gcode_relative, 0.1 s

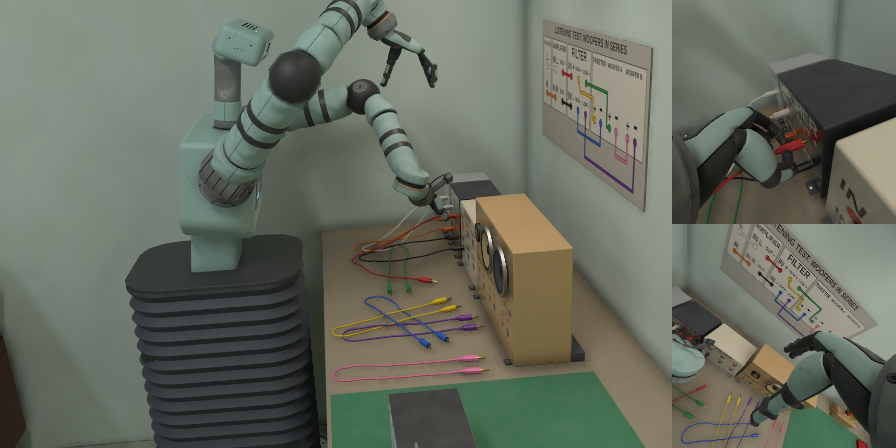R 456 -141 1305, -5 10 -99, 100 -7 -6, 81, tips 13 -10 103, 18 89 104, 3 90 105. L 565 116 902, 54 4 -84, 7 -100 0, 2, tips 14 -28 90, 16 -47 91, 5 -38 52. Base. Camera 293 -1737 1562, -1 94 -33, 100 -2 -9

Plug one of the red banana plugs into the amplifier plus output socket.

T2 G91 G1 X1.4 Y0.2 Z0.3 A0.0 B0.0 C0.0 S0.0
T2 M100 (thumb) 1.0 -1.0 -1.0
T2 M100 (index) 0.8 0.1 -1.0
